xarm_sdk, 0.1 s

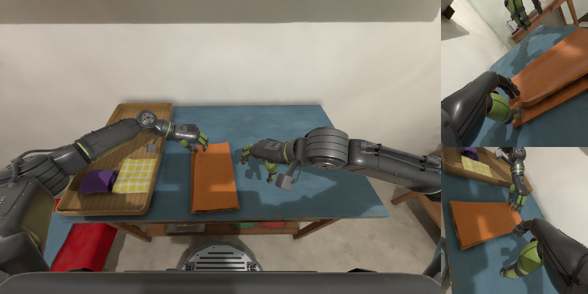R 357 -112 883, 2 3 -100, 71 71 4, 79, tips 15 -1 125, 24 94 125, 7 94 125, -10 40 66, -21 39 59. L 509 87 790, 3 -35 -94, -8 93 -35, 22, tips 15 -29 124, 24 -66 126, 6 -66 125, -10 -41 66, -22 -39 59. Base. Head 0 51. Camera 98 0 1320, 62 0 -78, 0 -100 0
right.set_servo_cartesian([357.2, -111.9, 883.2, 177.9, 0.0, 135.1])
right.set_gripper_position(702)
right.move_thumb(15.0, -0.6, 124.6)
right.move_index(23.6, 93.7, 125.1)
right.move_middle(6.8, 93.7, 125.2)
right.move_ring(-9.9, 39.9, 65.9)
right.move_little(-21.3, 38.9, 59.2)
left.set_servo_cartesian([509.3, 86.9, 790.2, -159.5, 0.1, -174.9])
left.set_gripper_position(196)
left.move_thumb(15.3, -29.0, 124.0)
left.move_index(23.8, -65.9, 125.6)
left.move_middle(6.2, -66.5, 125.3)
left.move_ring(-9.8, -40.5, 65.8)
left.move_little(-21.6, -39.0, 59.2)
base.move(0.0, 0.0, 0.0)
head.move(0.1, 51.5)

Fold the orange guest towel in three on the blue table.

right.set_servo_cartesian([357.1, -111.9, 883.1, 178.0, 0.0, 135.1])
right.move_index(23.6, 93.1, 125.1)
right.move_middle(6.8, 93.9, 125.2)
right.move_ring(-9.9, 39.9, 66.0)
right.move_little(-20.9, 39.0, 59.3)
left.set_servo_cartesian([508.5, 90.1, 788.8, -158.7, -0.1, -174.9])
left.set_gripper_position(150)
left.move_thumb(15.3, -33.5, 123.5)
left.move_index(23.3, -61.8, 124.6)
left.move_middle(6.2, -63.3, 124.3)
left.move_ring(-9.8, -40.8, 64.7)
left.move_little(-20.9, -39.0, 59.3)
base.move(0.0, 0.2, 0.0)
head.move(0.1, 51.4)
